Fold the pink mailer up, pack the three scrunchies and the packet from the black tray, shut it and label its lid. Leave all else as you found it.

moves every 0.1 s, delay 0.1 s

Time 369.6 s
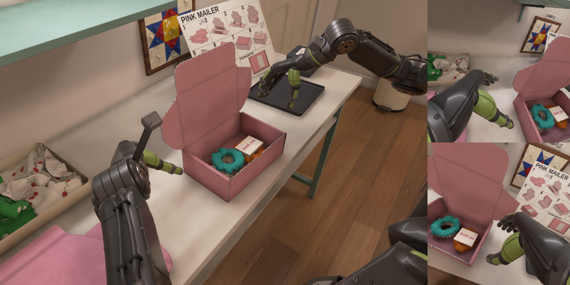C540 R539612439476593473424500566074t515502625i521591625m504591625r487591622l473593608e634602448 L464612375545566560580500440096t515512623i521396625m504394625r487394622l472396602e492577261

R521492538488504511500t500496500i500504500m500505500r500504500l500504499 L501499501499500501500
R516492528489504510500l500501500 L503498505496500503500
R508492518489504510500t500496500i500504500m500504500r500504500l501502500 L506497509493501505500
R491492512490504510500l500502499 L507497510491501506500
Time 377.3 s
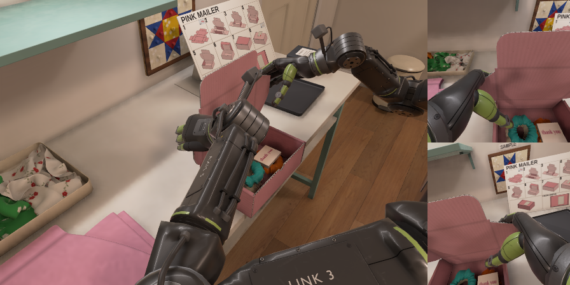C540 R528604432436569467455500589090t515494625i521599625m504599625r487600622l472598606e632614440 L493610389522583552592500461096t515512623i521395624m504394625r487394622l472396602e485578281

R497498494
L503500502
Rl503500500 Li500496498
Rl504499500
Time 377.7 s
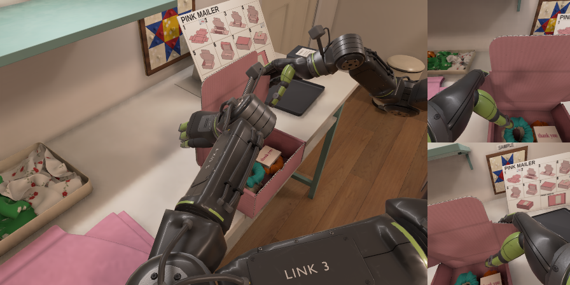C540 R526604430435570470459500591090t515494625i521599625m504599625r487600622l469602604e629614439 L495609391520583552594500465096t515512623i521395625m504394625r487394622l472396602e485579284

Li500495498
Rl504499500
Rr501499500l505495502
hold
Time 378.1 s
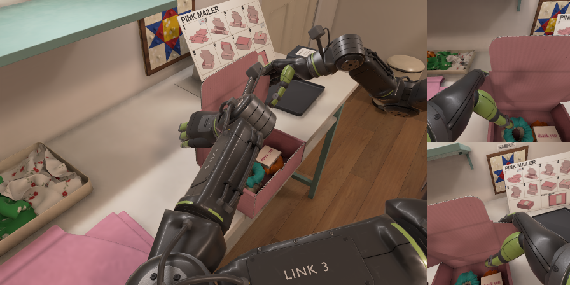C540 R526604430435570470458500591090t515494625i521599625m504599625r487601622l471602603e629614439 L495609391520583552594500465096t515512623i521394624m504394625r487394622l472396602e485579284

R500498500501499502500i500499500r501498500l502497502 L501501500t500498501i500500499m500502500r500502500l500501501
R501497504502498505500l499502500 L498501498i500501500
R503494508504496509500t500502500r500499500l499504498 L494500495t500494501m500505500r500505500l500503502
R504491509505494513500t500507501i500497501m501498500l499500500 L490498493t500497501m500505500r500504500l500502501
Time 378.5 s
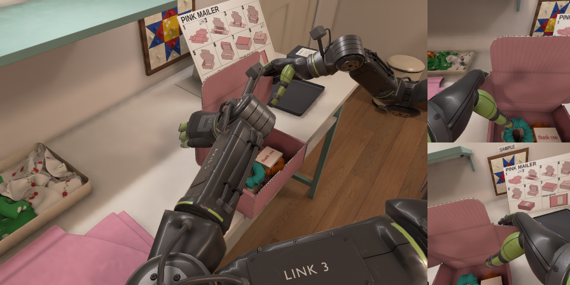C540 R526603431433568470457498590090t515494625i521599626m504599625r488599622l473600604e631615439 L494609391520583552593500464096t515511623i521396625m504395625r487395622l472397603e485579284

R504488507506494516500t500514502i500493501m501496500r500498500l499499501 L489496491500499500500t500489501m500512500r500512500l500507503
R503487504506494517500t500500499i500499500m500498500l499498501 L491495489500496500500t500488500m500512500r500512500l500510504
R502487502506493517500t500501500i499500500r500496500l500496502 L492494488501494500500t500494501i500502501m500499500r500502500l500501501
R502488502507493517500t500494499i500502499m500498500r500498500l500499500 L493493487501492500500t500502499i501500500m500502500r500502500l500503501
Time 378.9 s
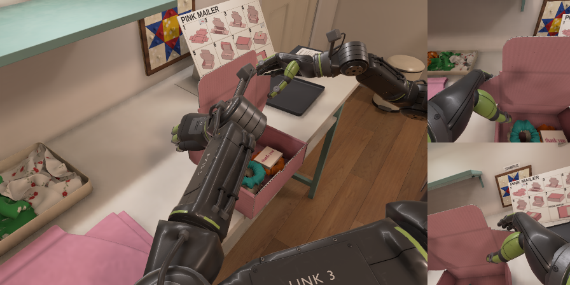C540 R526599434424557469452483586077t515504626i521594626m504596625r488598622l472599605e642616437 L490608388519583552594500465086t515502625i521398625m504404625r487405622l473404607e485578280

R502489501507494517500t500501499i500498499m500495500r500495500l500498501 L494493487500492500500t500492500i500509500m500512500r500512500l500512501
R501490501506494517500t500501499l500497501 L496493489500494500500t500492499i500510500m500512500r500511500
R500491500506493517500t500502500i500496500m500495500r500495500l500496502 L497494492500496500500t500490500i500510500m500512500r500512500l500509499
R499492500506494518500t500501500i500499500m500499500 Lt500491500i500509500m500512500r500511500l499501499
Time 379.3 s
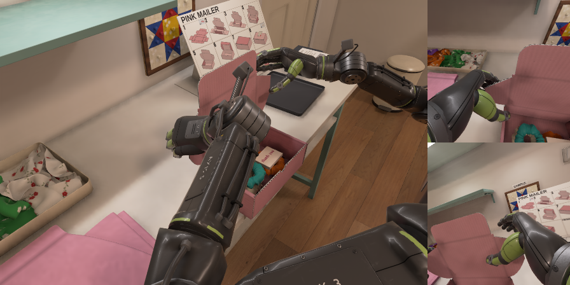C540 R526593434414538465451460577077t515501624i521594625m504592625r488593622l472594607e649618434 L487606382513583555597500476067t515493625i521407626m504416625r487417622l473420610e486577276

R498494498506494518500t500509501i500495501m500498500r500495500l500497501 Lt500490500i500509500m500507500r500505500l499504500
R495495497506493517500t500504500i500495500m500495500l500497501 Lt500491500i500509500m500505500r500505500
R493495496506493517500t500503500r500495500l500494500 Lt500497500i500509500m500502500l500503500
R492495495506493517500t500501500i500497500m500495500r500496500l500496500 Lt500497500i500510500
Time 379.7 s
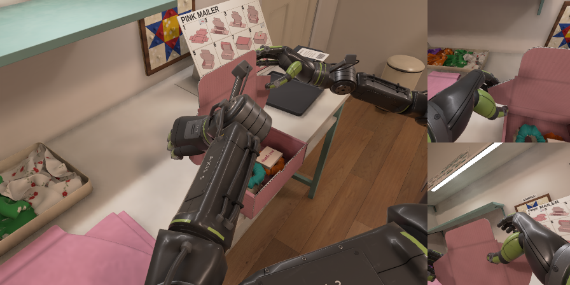C540 R525590433411519459456441568067t515507625i521589626m504589625r488587622l473589609e650620433 L486605382512583555598500478045t515482625i521418626m504425625r487425622l472424609e486576276

R491497494506494516500t500502500i500496500m500495500r500495500l500496500 Lt501492498i500503499m500503499
R492498496505495513500i500495500m500495500 Lt500498500i500504500m500501500
R495498497503497509500t500502500m500497500 Li500502500
Rt500503500i500497500 Li500502500
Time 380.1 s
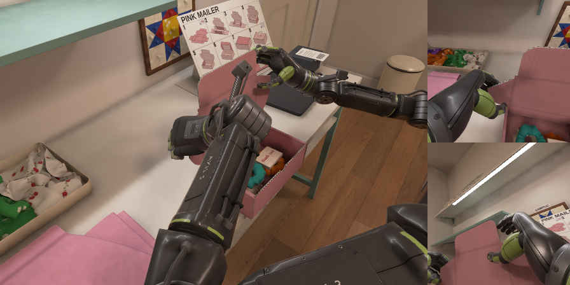C540 R521589432412503452466426558060t515508625i521584626m504582625r488582622l473584609e643621433 L486605382512583555598500478034t515476624i521426626m504428625r487427622l472425609e486576276

R500499499500499501500 Lt500501500
Rt500503500
Rt500503500i500498500m500498500
R500500500500501500500t500504500i500495500m500495500r500495500l500497500 L500499500500502501500t500498500i500502500m500501500r500505500l500506500
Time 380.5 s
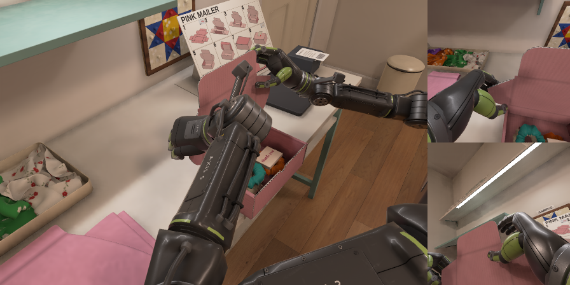C540 R520588431413500450468424557055t515511625i521581626m504581625r488581622l473583610e642621433 L486605382512583555598500478036t515479625i521428626m504428625r487427622l472425609e486576276

R499501501499503499500t500504500i500495500m500495500 L497498502499507501500t501489498i500506499m500503499
R498502501499503499500t500504500i500496500m500496500r500495500l500497500 L495498503499511501500t500492500i500506500m500508500r500506500l500505500
R499500500504502502500t500501500i500499500m500499500l500497500 L494498504500512501500t500496500i500505500m500505500r500506500l500505500
R501498500508501505500t500509498i500495499m500497499 L495499503500511501500t499499501i500504500m500504500r500506500l500505500
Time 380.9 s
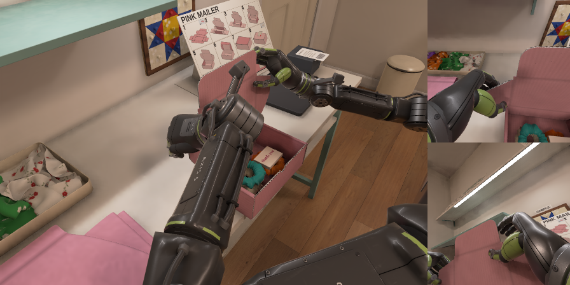C540 R519589432412500453468425559045t515515625i521576626m504576625r488577622l473580610e641622432 L485605382516583553595501469024t516471624i521433625m504431625r487433622l472431609e486576274

R501498499509500506500t500502500i500499500m500499500 Lt500497500i500505500m500505500r500506500l500505500
R501498499508500504500t500501500i500501500 Li500505500r500506500l500505500
R501498499505500502500m500501500 Lt500496500i500505500m500505500r500505500l500505500
Ri500501500 Lt500496500i500505500m500505500l500504500
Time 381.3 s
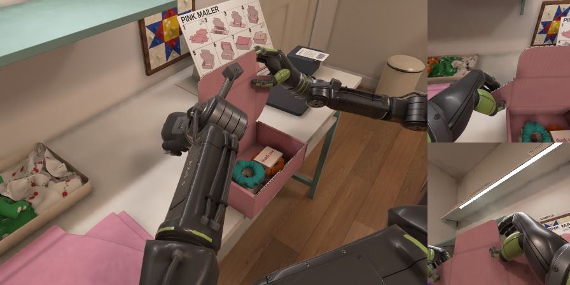C540 R519589432411500454474417549040t515519624i521574625m504574625r488575622l473578610e640622432 L484605383521584551592501460016t515469624i521438625m504438625r487440622l472437609e486575273

Lt500496500i500504500m500504500
Lt500496500i500505500m500505500r500506500l501505500
Lt500496500i500505500m500505500l501505500
Lt499496500m500505500l500505500
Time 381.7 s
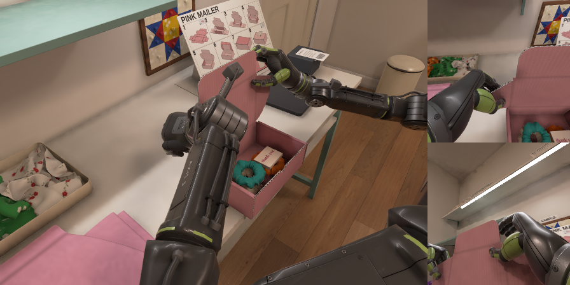C540 R519589431411500453475416548041t515519625i521575625m504575625r488575622l473578610e640621433 L484605383521584551592501460006t516464624i521443626m504443625r487444622l472442609e486575273

Lt499495500i500500499m500504500l500503500
R501499499502500502500 Lt500497499i500503499m500501499r500504499l500505500
R502498498508500505500 Lt502486495i499509497m500503498
R502498497513500507500 Lt503476489i499515494m500506496r501504498
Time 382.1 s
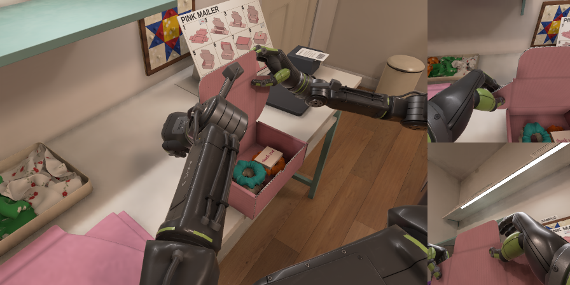C540 R519589431411500453476415547041t515519625i521575625m504575625r488575622l473578610e640621433 L484605383521584551592501460000t515462625i521445625m504447626r487449622l472447609e486575273

R502497496515500508500 Lt504472486i499516493m501507496r501505498
R502497496516500508500t498500500 Lt503472486i499517492m501508496l500501500
R502497495516500508500 Lr501504498
R502499495516500508500t495500499i501499500 Lt503473487i498517493r501505498
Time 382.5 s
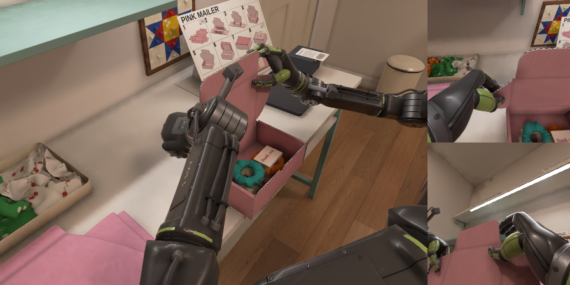C540 R520588430411499453484406531042t518518625i520576625m504575625r488575622l473578610e637620434 L484605383521584551592501460000t516460624i521447625m504448625r487450622l473450609e486575273

R502499495516500508500t494500499i502498500
R502499495516500508500t493500499e491498501
R502498495516500508500t491500499
R502499495516500509500t493502500
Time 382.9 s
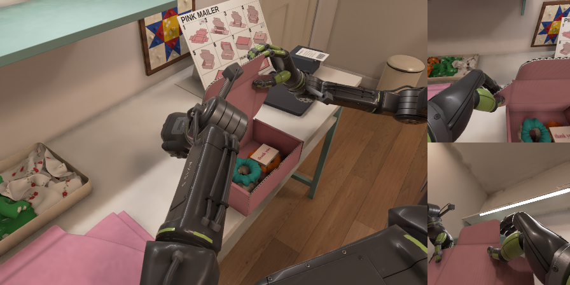C540 R521588429412500453497400506042t521518624i520576625m504575625r488575622l473578610e634619436 L484605383520584551592502460000t516460624i521448626m505449625r487451622l472451609e487575273

R502500495517501509500t495506500i501496500m500499500
R502500496517501508500t495508499i501495499m500498500
R502500496517501508500
R501500495517501509500t494504499i501496500
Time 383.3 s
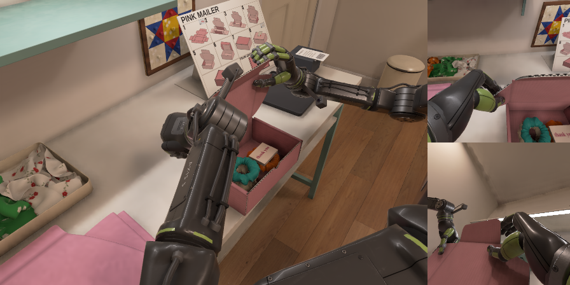C540 R522588427412500453507401487040t522520624i520576625m504575625r488575622l473578610e632617437 L483605383520584551592502460000t516460624i521447626m505449625r487451622l472451609e487575273

R501500495517501509500t494500500
R501500495514500508500t493498500i501499500m500501500
R500500497508500505500 Lm500506497r502505498
Rt494497500i501501500
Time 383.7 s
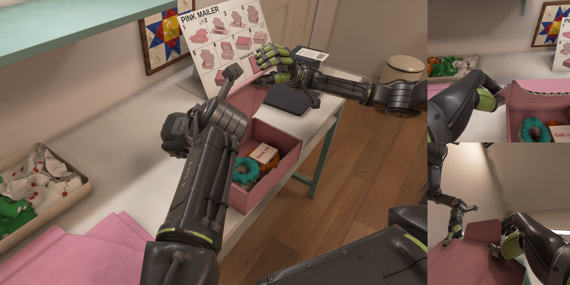C540 R523588426412500453520409464035t522524624i520573625m504573625r488575622l473578610e629615439 L483605383520583551592502460000t516460624i521447626m505449625r487451622l472451609e487575273

Rt495497501
Rt495496501m500501500
R501500498
R503503498
R504506498502501501500
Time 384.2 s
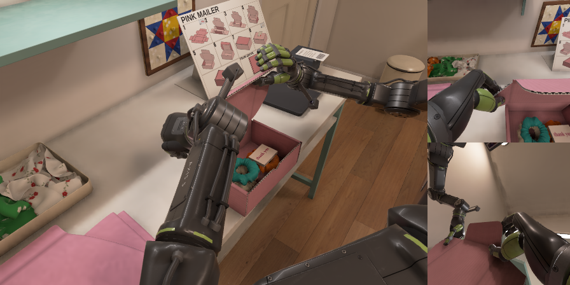C540 R523588425412500453521410461036t519523624i520574625m504575625r488575622l473578610e629615439 L484605383520584551592502460000t516460624i521447626m504449625r488452622l472451609e487575273

R504508498504501502500m500498500r500493500l500492500
R504509498506500503500
R503511498505500503500t498497500
R502511498504500502500
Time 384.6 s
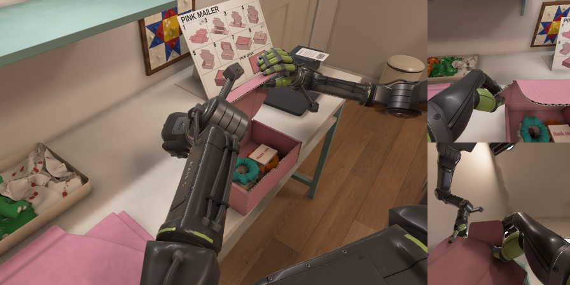C540 R524591425412500453524413456038t516522624i520577625m504573625r488569622l472571610e629615439 L484605383521584551592502460000t516461624i521448626m504449625r488452622l472451609e487575273

R502512498503500501500i501496500
R501512499503500501500t499498500i501496500m500502500r500506500l500507500
R501512499i501495500r500507500
R500512499i501493500
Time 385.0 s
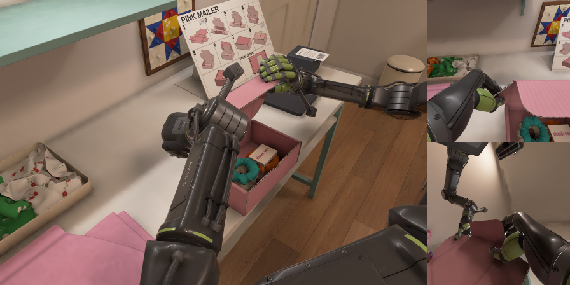C540 R525595424412500453525415453042t515520624i520580625m504573625r488570622l472572610e629616438 L484605383521584551592502460000t516461624i521448626m504449625r488452622l472451609e487575273

R499512500501501500500i502491499
R499512501502501501500i502490499
R499510501503500501500i501490499
R499508500i501490499
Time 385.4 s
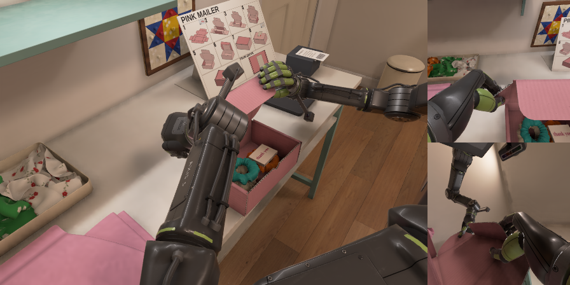C540 R524600425412499453526417451043t515519624i521578625m504576625r488575622l472577610e628617437 L484605383521583551592502460000t516461624i521448626m504449625r488452622l472451609e487575273

R500505500i500491499
Ri500491499
hold
hold
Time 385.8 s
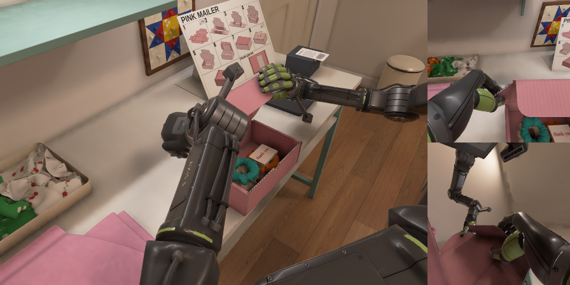C540 R524601425412499453527417450042t515519624i521575625m504576625r488575622l472577610e627617437 L484605383521583551592502460000t516461624i521448626m504449625r488452622l472451609e487575273

hold
Lt502472486i499517492m500504498r500503498
hold
R501498500
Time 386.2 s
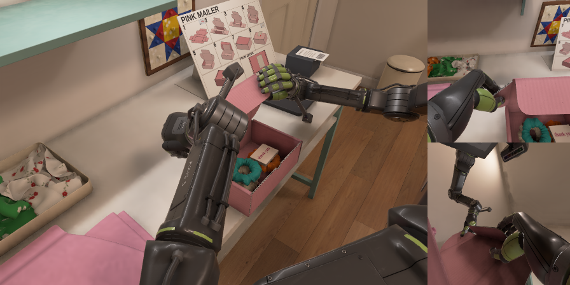C540 R524601425412500453527417450041t515519624i521574625m504575625r488575622l472577610e627617437 L484605383521584551592502460000t515460624i518448625m504449625r487452621l472451609e486575273

R503494499498500499500
R504488498496500497500i500496499 Li503518492
R503483499494501496500
R501480500491501496500i500498500
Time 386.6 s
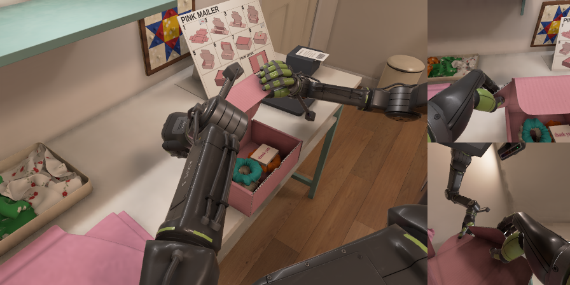C540 R525598424412500453524415453040t515519624i521572625m504575625r488576622l472577610e629617437 L484605383521584551592502460000t516460624i518447626m504449625r487453621l472451609e486575273

R499480501488500494500
R500483504486500493500t500497500i500503500m500502500r500503500l500503500
R503488508485500492500i500504500
R508493512484500492500t500496500i500507500m500504500r500504500l500505500
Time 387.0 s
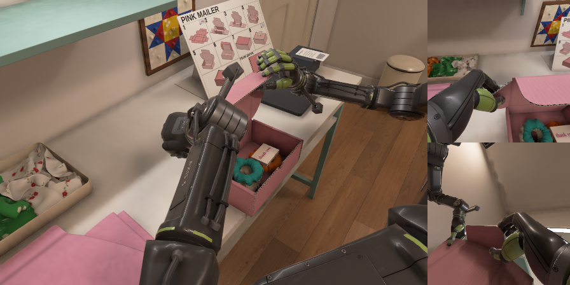C540 R524591425412500453517407467041t515518624i521572625m504576625r488576622l472578610e631617437 L484605383521584551592501460000t516460624i520447626m504449625r487453621l472451609e486575273

R512495516484500492500i500506500
R512496516484500492500t500496500i500506500m500504500r500503500l500503500
R508497513484500492500 Lt501472486r501502499
R505499509484501491500
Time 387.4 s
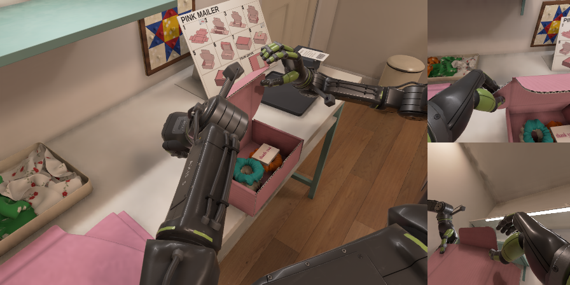C540 R528589431412500453505401490051t515514624i521580625m504580625r488580622l472583610e638616437 L484605383521584551592501460000t516460624i520447626m504449625r487453621l472451609e486575273

R503499507485501491500
R502499506485500491500r500501500l500501500
R502500505485500491500
R501501505485501491500
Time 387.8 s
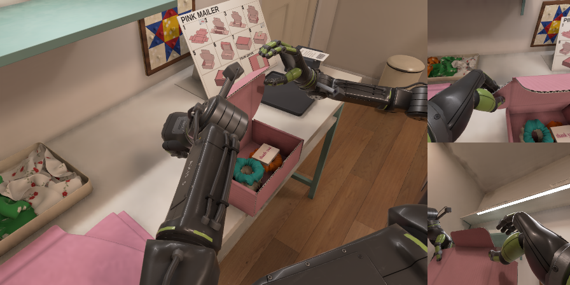C540 R529589435412501453492401513054t515512624i521582625m504581625r488582622l472584610e643617437 L484605383521584551592501460000t516460624i520447626m504449625r488452621l472451609e486575273

R501501504485501491500
R500500504485501490500m500501500
R500500503485501490500
R500501503485501491500 Lt500473486r500501499
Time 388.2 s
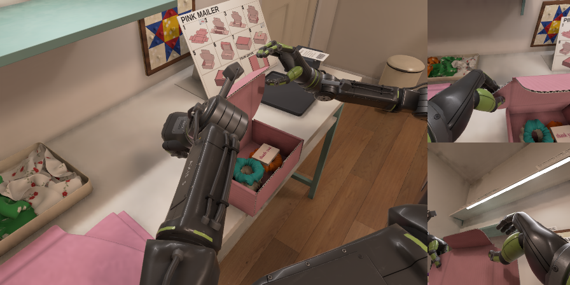C540 R529590437411503454478409535055t515512624i521582625m504582625r488582622l472585610e648616436 L484605383521584551592501460000t516460624i520447626m504449625r488452621l472451609e486575273

R501501503485500491500
R501501503486501490500
R501500502489503488500
R502501502491504486500m500499500l500499500
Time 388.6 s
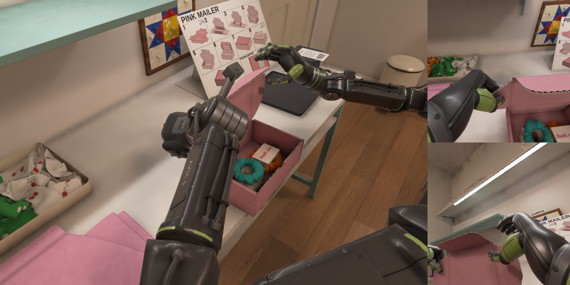C540 R529591438412506453466423555055t515512624i521582625m504582625r488582622l472585610e652616436 L484605383521584551592501460000t516460624i520447626m504449625r487451621l472451609e486575273

R502502502493505485500
R502502501494505484500t500501500i500499500r500499500
R502503500495505484500m500499500
R501504500495505484500t501503500l500499500
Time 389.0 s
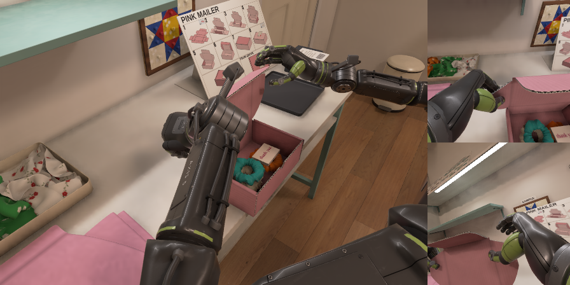C540 R530593439412522458454442567054t515512624i521581625m504581625r488582622l472584610e656613436 L484605383521584551592501460000t516460624i520447626m504449625r487451621l472451609e486575273

R501505501495505484500t501508500i500496500m500498500r500499500
R501505500495505484500t500502500i500499500m500499500r500499500
R501506500494505484500t500499500m500499500
R500505500496502484500t500501500i500499500r500497500l500498500
